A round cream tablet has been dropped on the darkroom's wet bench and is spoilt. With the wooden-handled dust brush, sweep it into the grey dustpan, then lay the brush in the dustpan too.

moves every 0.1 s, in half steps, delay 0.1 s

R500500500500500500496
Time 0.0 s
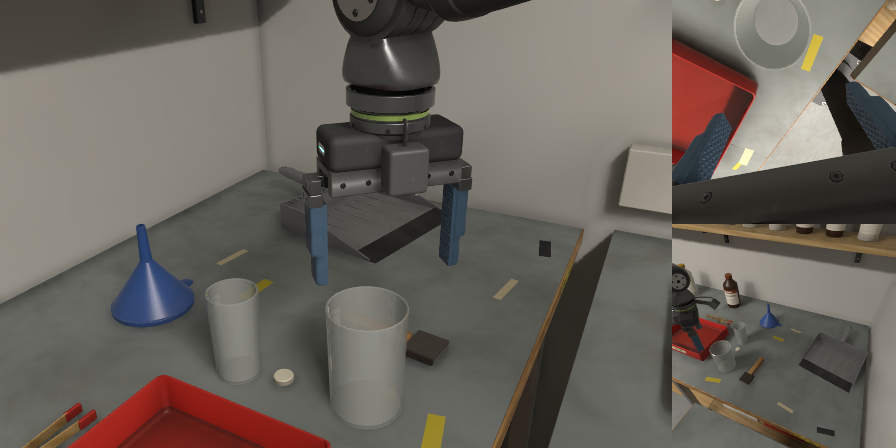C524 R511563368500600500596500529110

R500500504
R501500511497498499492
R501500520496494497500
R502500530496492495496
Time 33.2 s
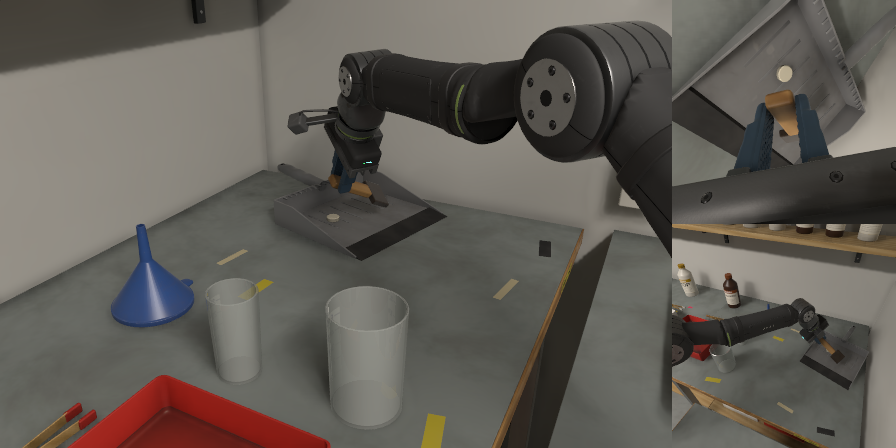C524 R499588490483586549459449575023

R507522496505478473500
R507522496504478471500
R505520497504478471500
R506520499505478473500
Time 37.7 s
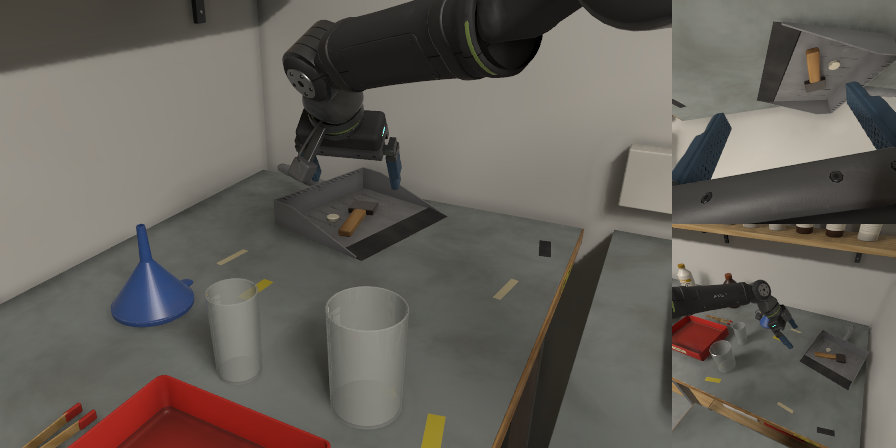C524 R505573456517582555404500529110

R503492487
hold
hold
hold
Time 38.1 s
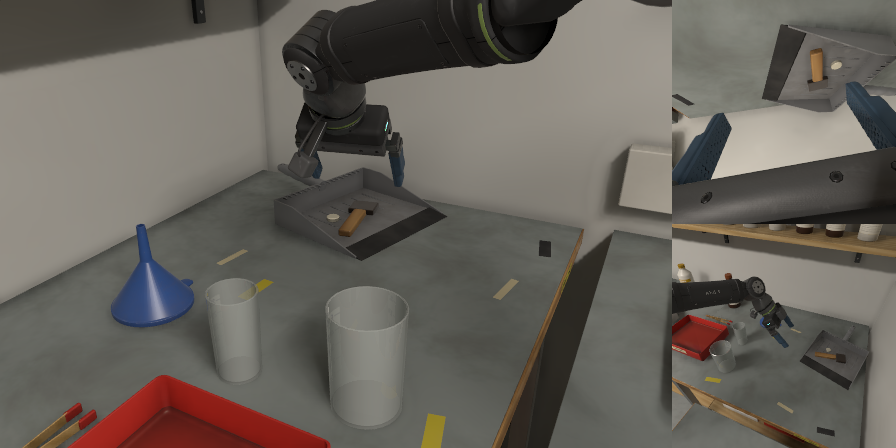C524 R506571452517582555404500530110

hold
hold
hold
hold
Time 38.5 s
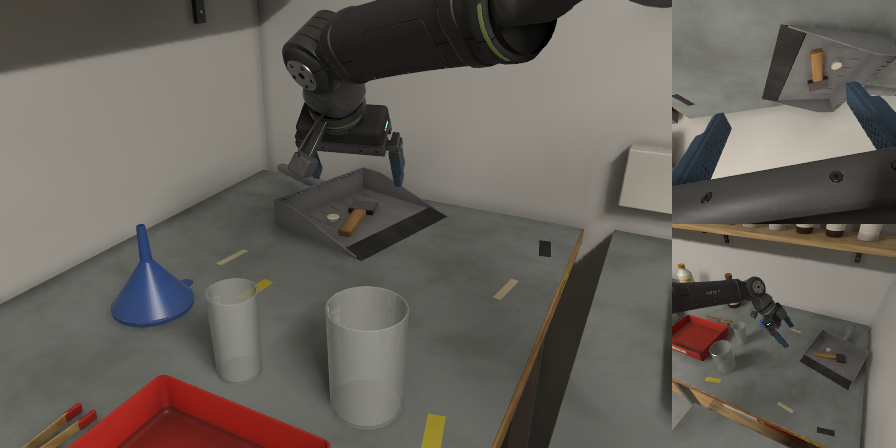C524 R506571452517582555404500530110

hold
hold
hold
hold
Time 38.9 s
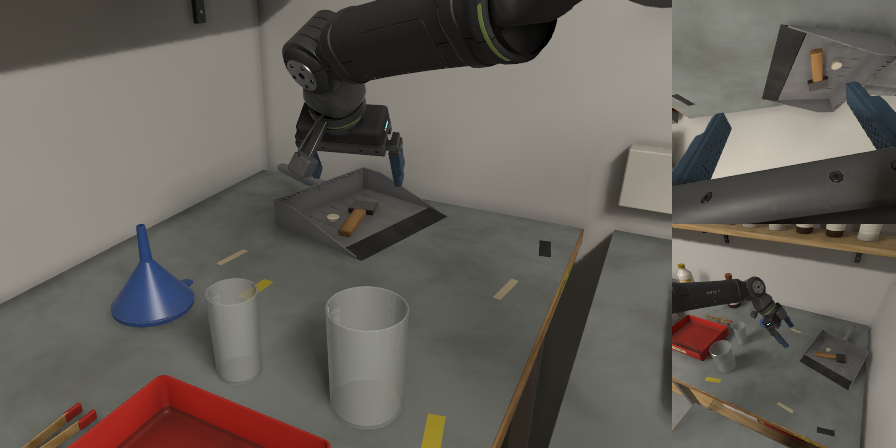C524 R506571452517582555404500530110

done
